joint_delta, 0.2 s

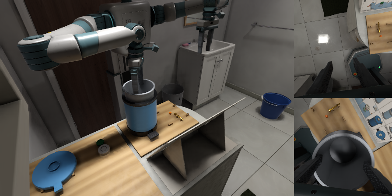R joints 88 54 -86 137 -89 93 42, 425 -238 263, 0 -1 -100, 66 -75 1, 118. L joints 104 52 -91 128 -78 92 -113, 471 239 348, 1 -1 -100, -16 -99 1, 60. Torso joints 801. Base. Camera 968 -635 655, -64 53 -56, 66 75 -5

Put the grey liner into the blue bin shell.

R455499478498439480498510 B500500500
